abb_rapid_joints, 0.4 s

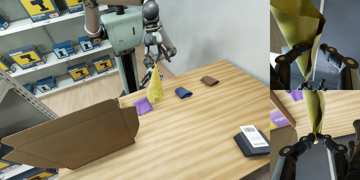R joints 142 -3 -118 80 -72 36 93, 578 22 403, 33 -9 -94, 25 97 0, 0, tips 0 -7 145, 23 78 145, 0 6 148, -23 78 145. L joints 23 31 -76 126 66 -31 -87, 554 52 203, 98 -20 0, 20 98 0, 16, tips 0 18 145, 23 -102 130, 0 -15 146, -23 -102 130. Torso joints 734. Base. Camera 1082 -229 805, -65 15 -74, 35 93 -12
T_ROB_R: MoveAbsJ [142.2,-3.3,-117.9,80.2,-72.3,36.4,93.4], vmax, fine, tool0;
T_ROB_R: g_MoveTo 0.0;
T_ROB_R: Set_thumb [0.0,-6.7,145.4];
T_ROB_R: Set_index [23.0,77.9,144.8];
T_ROB_R: Set_middle [0.0,5.8,147.6];
T_ROB_R: Set_ring [-23.0,77.7,145.2];
T_ROB_L: MoveAbsJ [22.9,31.0,-75.6,125.7,66.2,-31.3,-87.1], vmax, fine, tool0;
T_ROB_L: g_MoveTo 15.9;
T_ROB_L: Set_thumb [0.0,18.2,144.6];
T_ROB_L: Set_index [23.0,-102.0,129.6];
T_ROB_L: Set_middle [0.0,-15.4,146.0];
T_ROB_L: Set_ring [-23.0,-102.0,129.6];
Set_torso [734.2];
Set_base [0.0,0.0,0.0];

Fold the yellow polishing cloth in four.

T_ROB_R: Set_thumb [0.0,5.9,140.1];
T_ROB_R: Set_index [23.0,77.8,144.5];
T_ROB_R: Set_middle [0.0,-13.2,138.0];
T_ROB_R: Set_ring [-23.0,78.3,144.8];
T_ROB_L: MoveAbsJ [22.9,30.7,-75.5,125.7,66.4,-31.4,-87.5], vmax, fine, tool0;
T_ROB_L: g_MoveTo 3.3;
T_ROB_L: Set_thumb [0.0,11.1,142.5];
T_ROB_L: Set_index [23.0,-98.2,133.1];
T_ROB_L: Set_middle [0.0,-5.5,143.0];
T_ROB_L: Set_ring [-23.0,-98.2,133.1];
Set_base [0.1,0.1,0.0];
